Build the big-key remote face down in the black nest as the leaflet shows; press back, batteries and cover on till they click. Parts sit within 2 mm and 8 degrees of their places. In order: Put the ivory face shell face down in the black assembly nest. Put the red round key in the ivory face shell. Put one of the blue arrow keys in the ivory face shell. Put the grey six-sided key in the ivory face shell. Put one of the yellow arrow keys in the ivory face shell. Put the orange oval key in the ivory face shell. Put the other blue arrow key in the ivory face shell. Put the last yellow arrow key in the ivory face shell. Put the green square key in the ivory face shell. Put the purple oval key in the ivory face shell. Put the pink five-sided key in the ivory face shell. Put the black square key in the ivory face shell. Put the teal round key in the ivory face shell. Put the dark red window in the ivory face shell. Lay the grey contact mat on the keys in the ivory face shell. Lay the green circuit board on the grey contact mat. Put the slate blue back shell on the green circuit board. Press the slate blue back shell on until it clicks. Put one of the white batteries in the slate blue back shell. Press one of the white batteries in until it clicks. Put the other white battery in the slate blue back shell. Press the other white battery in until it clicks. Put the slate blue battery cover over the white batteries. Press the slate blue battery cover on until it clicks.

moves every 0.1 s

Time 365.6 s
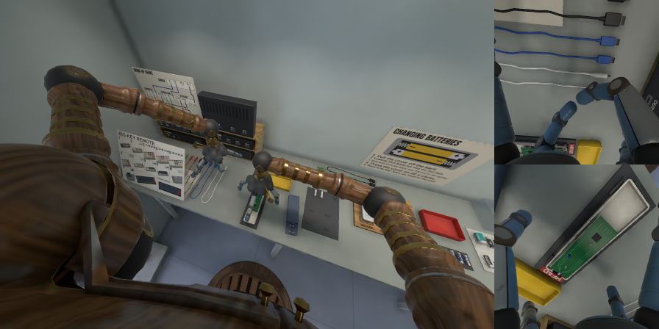C552 R516693354499600501408499539194t500393680i646500657m500607680r360500663e610618306 L460686395500600499450501587007t500513663i646500658m500487663r354500658e389551356 E520552

hold
hold
hold
R504494497t500506500m500495500e502495502
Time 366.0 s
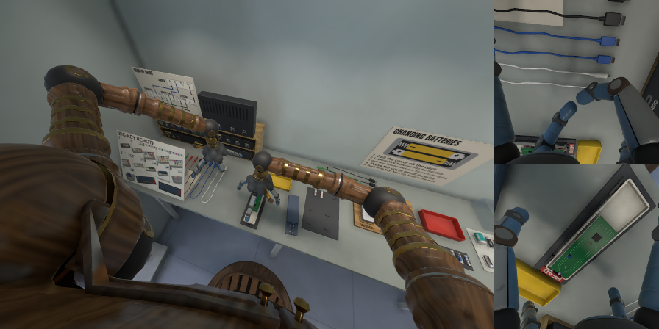C552 R516692353499600500408499539195t500390679i646500657m500610679r360500663e610618306 L460686395500600499450501587007t500513663i646500658m500487663r354500658e389551356 E520552

R508489495t500509500m500492500
R512488493t500512500m500489500
R516491491499499500500t500510500m500489500
R520495489499497500500t500507500m500489500
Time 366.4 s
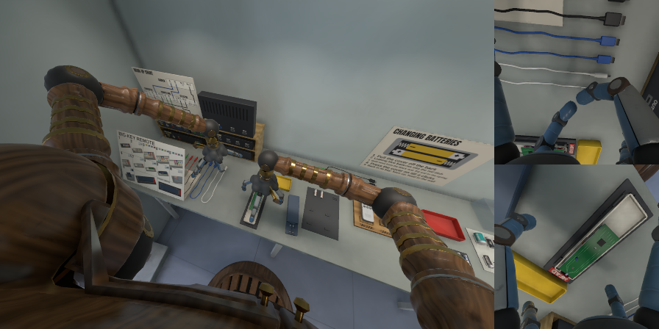C552 R522688351499600500407499538172t500404679i646500657m500596679r360500663e615616304 L460686395500600499450501587007t500513663i646500658m500487663r354500658e389551356 E520552

R524498487500496499500t500505500m500489500
R526500486500496499500t500505500m500489500
R527501487500496499500t500506500m500489500e522495486
R528500487500496500500t500507500m500489500e523494486
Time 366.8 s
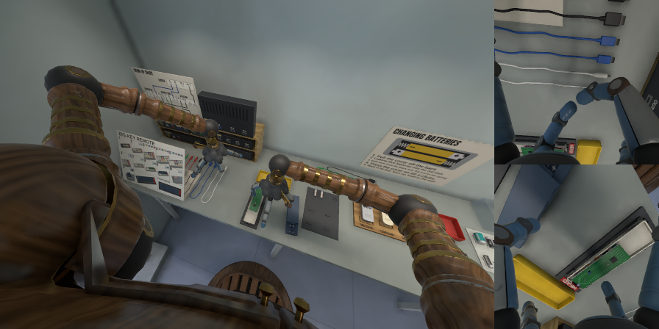C552 R533689345499600501405499532152t500411679i646500657m500583679r360500663e625616297 L460686395500600499450501587007t500513663i646500658m500487663r354500658e388551356 E520552

R529500486499496499500t500507500m500489500e523495484
R529500486499496499500t500508500m500489500e522496482
R529501486500496499500t500508500m500489500e522495481
R529501486500497500500t500508500m500488500e522495481
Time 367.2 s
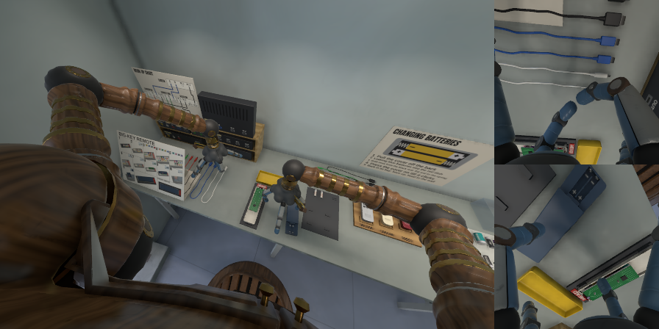C552 R546689340500600501403500526130t500421679i646500657m500570679r360500663e635613289 L460687395500600499450501587007t500513663i646500658m500487663r354500658e388551356 E520552

R529501485499497500500t500508500m500488500
R530502484t500508500m500488500
R529505483500499499500t500508500m500488500
R522508486t500510500m500487500
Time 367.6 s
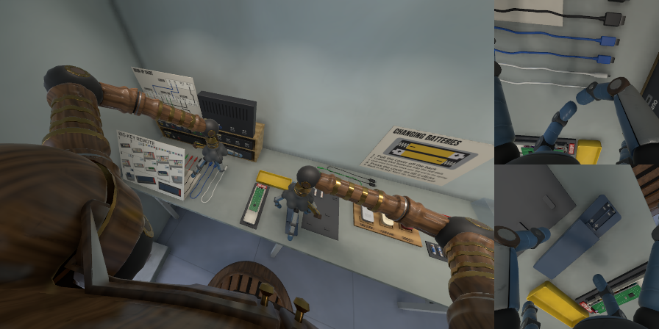C551 R558691333500600501403500523106t500431679i646500657m500556679r360500663e645611278 L460686395500600499450501587007t500513663i646500658m500487663r354500658e388551356 E520552

R514510491t500512499m500489499
R507510496499500500500t500512499m500494499
R502509499t500513500m500496500
R500506499t500512500
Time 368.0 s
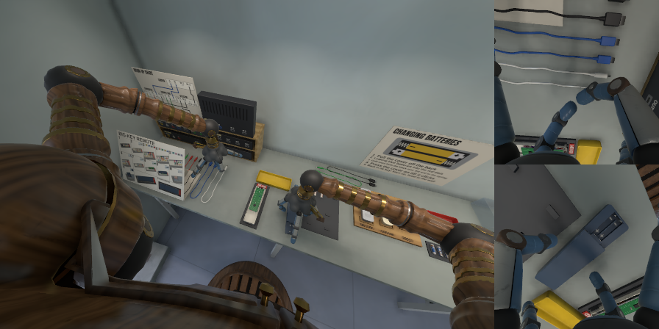C551 R561695332500600500403500523082t500446679i646500657m500548679r360500663e647613274 L460686395500600499450501587007t500513663i646500658m500487663r354500658e388551356 E520552

Rt500501500m500498500
Rt500503499i497500503m500492498r496500496
Rt500504500i500500501m500499500r494500495
Rt500506499i498500501m500495499r495500495
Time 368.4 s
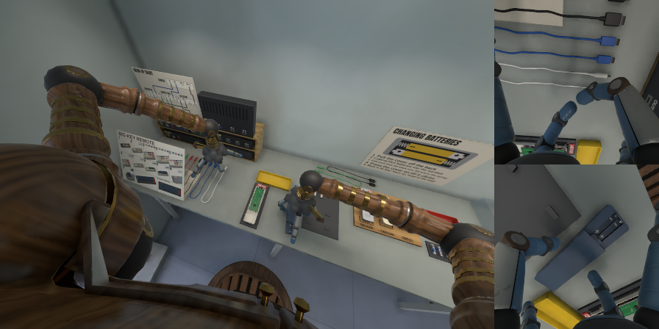C551 R561695332500600500403500523072t500451679i646500658m500544678r359500662e647613275 L460686395500600499450501587007t500513663i646500658m500487663r354500658e388551356 E520552

R500500499t500508498i496500503m500492497r498500499
R500502499t500502500i501500499m500502500r497500497
R500503500i504500496m500500501r498500498
R500504500i507500494m500506502r497500497
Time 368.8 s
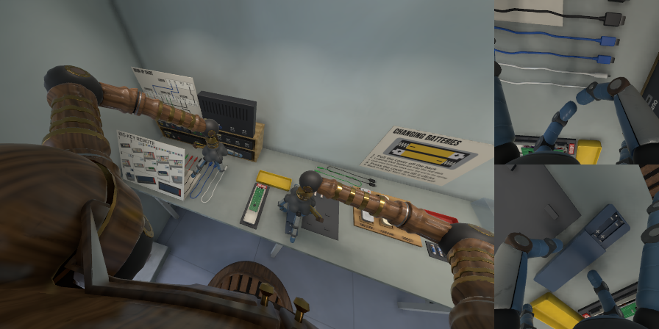C551 R560696332500600500403500523068t500455678i641500662m500542678r355500659e646613275 L460686395500600499450501587007t500513663i646500658m500487663r354500658e388551356 E520552

R500505499501499500500m500499500r499500499
R500506499t500504499i501500499m500493498r505500504
R501506499t500501500i502500498m500499500r499500500
R501505499t500504499i500500499m500495499r502500502
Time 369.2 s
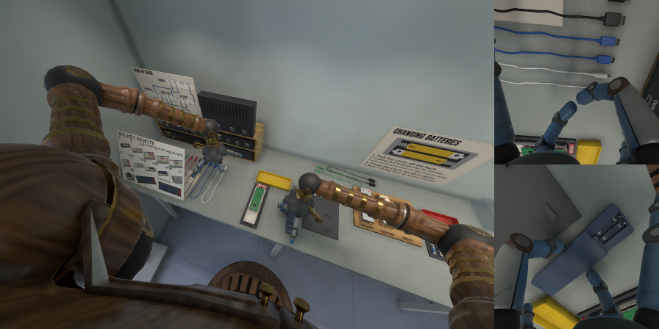C551 R560699332500600501403500523063t500457678i642500661m500540677r356500659e646614274 L460686395500600499450501587007t500513663i646500658m500487663r354500658e388551356 E520552

R501504499t500499501i505500496m500505502r497500498
R501504498
R501503498i505500496
R500502499i504500497
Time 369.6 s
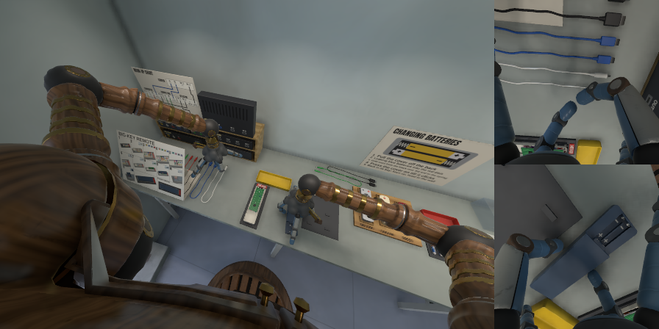C551 R561701332500600501403500523068t500456679i645500658m500543679r354500658e646615274 L460686395500600499450501587007t500513663i646500658m500487663r354500658e388551356 E520552

R500501499i501500498m500501500
hold
Ri501500499
Ri503500497
Rt500503500m500497500
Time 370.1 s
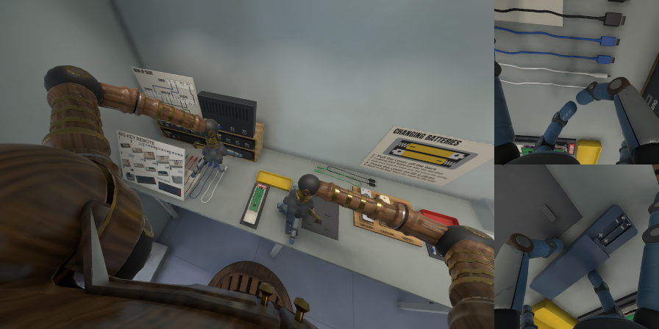C551 R561701332500600501403500523068t500456679i643500661m500544679r354500658e646615274 L460686395500600499450501587007t500513663i646500658m500487663r354500658e388551356 E520552

Rt500505500m500495500
Rt500505500m500495500
Rt500505500m500495500
Rt500505500m500495500
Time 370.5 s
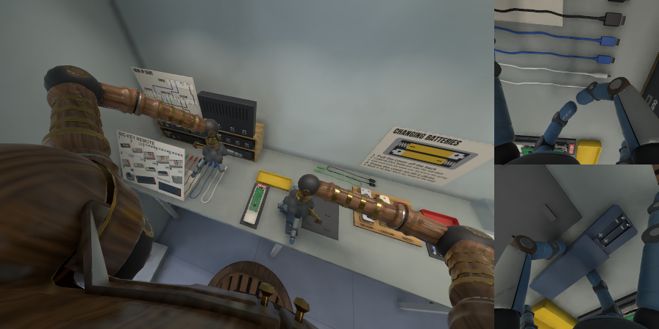C551 R561701332500600501403500523058t500461679i642500661m500539679r354500658e646615274 L460686395500600499450501587007t500513663i646500658m500487663r354500658e388551356 E520552

Rt500503499i503500497m500495499r501500501
Rt500505498i499500500m500492497r505500504
Ri496500503r508500507
Rt500506498i495500504m500491497r508500507
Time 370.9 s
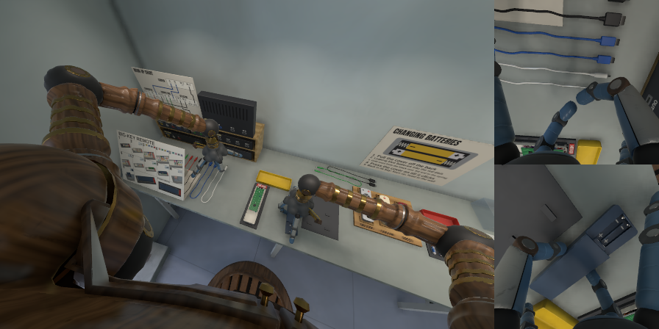C551 R561701332500600501403500523054t500463679i637500665m500537679r358500661e646615274 L460686395500600499450501587007t500513663i646500658m500487663r354500658e388551356 E520552

Ri497500502r508500506
Ri499500501r506500505
Rm500492497r505500504
Ri501500499r506500504
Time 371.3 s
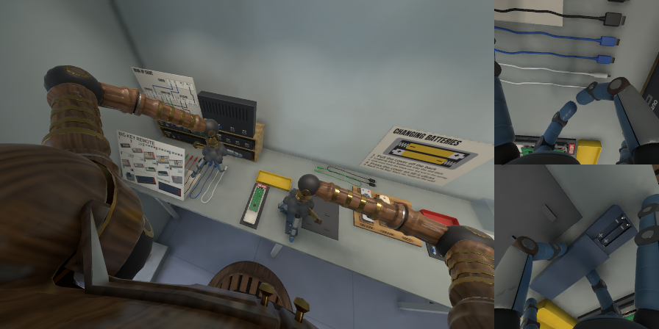C551 R561701332500600501403500523053t500463679i632500669m500537679r366500667e646615274 L460686395500600499450501587007t500513663i646500658m500487663r354500658e388551356 E520552

Rr503500502
hold
hold
R500499499
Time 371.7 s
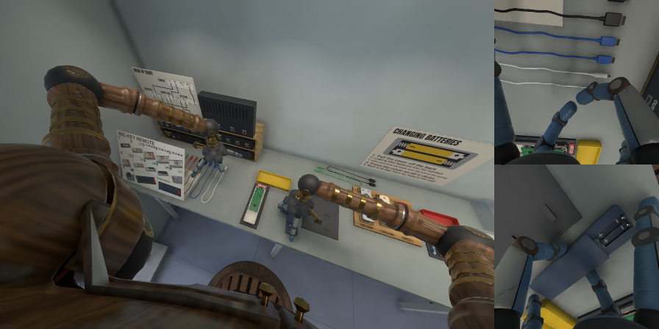C551 R561701332500600501403500523053t500463679i628500672m500537679r373500672e646615274 L460686395500600499450501587007t500513663i646500658m500487663r354500658e388551356 E520552

R500497499
R500495499
R501494499
R501493499
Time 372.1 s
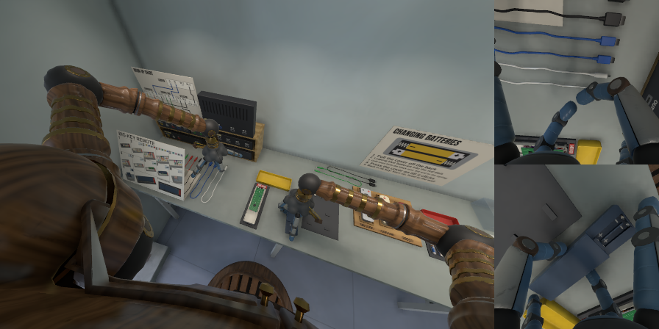C551 R560699332500600501403500523053t500463679i628500672m500537679r373500672e646615274 L460686395500600499450501587007t500513663i646500658m500487663r354500658e388551356 E520552

R501491499
R501489499e501493504
R501488499e502492504
R500487499
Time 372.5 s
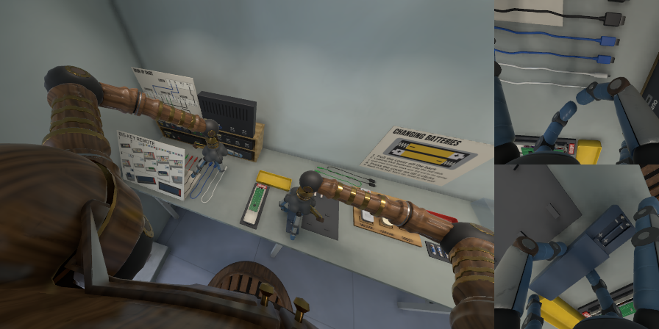C551 R561695332500600501403500523053t500463679i628500672m500537679r373500672e647612275 L460686395500600499450501587007t500513663i646500658m500487663r354500658e388551356 E520552

R500488499
R500489499
R500490499
hold
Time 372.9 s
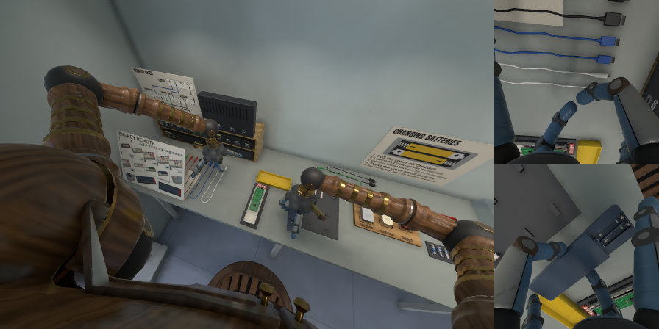C551 R560690332500600501403500523053t500463679i628500672m500537679r373500672e647611276 L460686395500600499450501587007t500513663i646500658m500487663r354500658e388551356 E520552

R501498498
hold
hold
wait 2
R495498501
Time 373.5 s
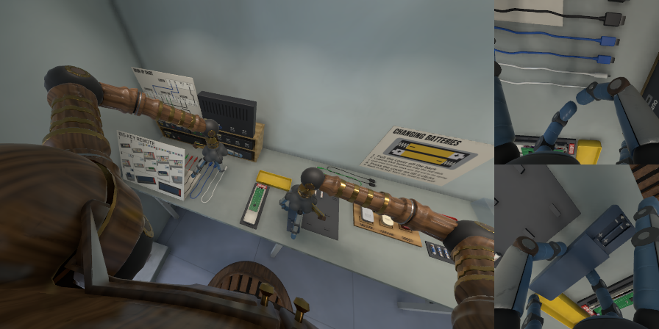C551 R560690332500600501403500523053t500463679i628500672m500537679r373500672e647611275 L460686395500600499450501587007t500513663i646500658m500487663r354500658e388551356 E520552

R488497503
R482497504
R477497505
R474497506
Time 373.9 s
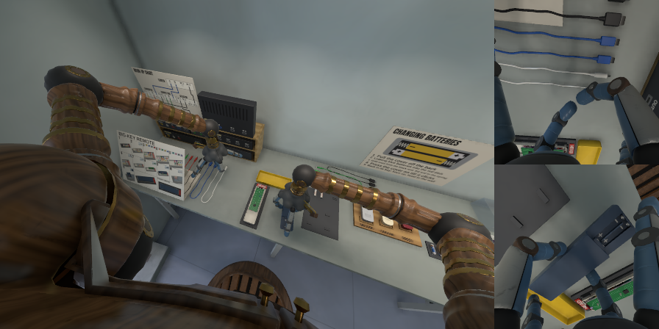C551 R551689335500600500403500523053t500463679i628500672m500537679r373500672e642612281 L460686395500600499450501587007t500513663i646500658m500487663r354500658e388551356 E520552

R472498507
R470499507500502500500
R470499506500503501500e477504521
R470500505500503501500
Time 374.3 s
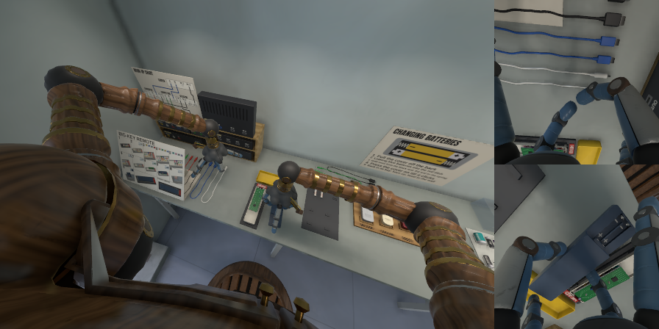C552 R538689338500600500403500526053t500463679i628500672m500537679r373500672e633614291 L460686395500600499450501587007t500513663i646500658m500487663r354500658e388551356 E520552

R470499505500503501500
R470500505499504501500
R471501505500504501500
R471502505500503500500
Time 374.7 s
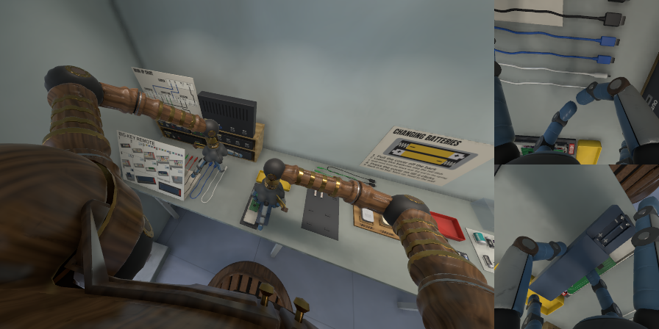C552 R525690341500600498405500531053t500463679i628500672m500537679r373500672e622618298 L460686395500600499450501587007t500513663i646500658m500487663r354500658e389551356 E520552

R473501506500503500500
R476502507500503501500e478501514
R480504506
R486504505
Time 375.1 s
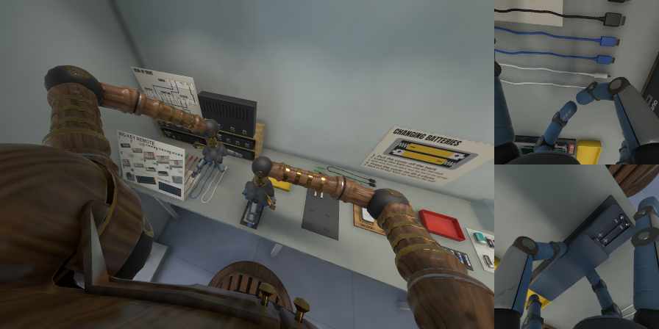C552 R515691344499600497406500534053t500463679i628500672m500537679r373500672e612618304 L460686395500600499450501587007t500513663i646500658m500487663r354500658e389551356 E520552

R491504502
R495502500
hold
hold
hold
